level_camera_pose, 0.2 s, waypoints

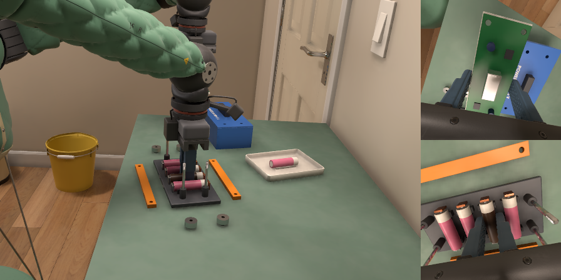R -19 388 777, 0 100 0, 28 0 -96, 17. L -32 283 1076, 0 100 0, 96 0 29, 57. Camera 416, 3 38 93, 100 -7 0
R495597444500600500528500404017 L492571519500600500596500529057

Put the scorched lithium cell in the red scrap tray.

R495596444500600500528500404000 L492571519500600500596500529055
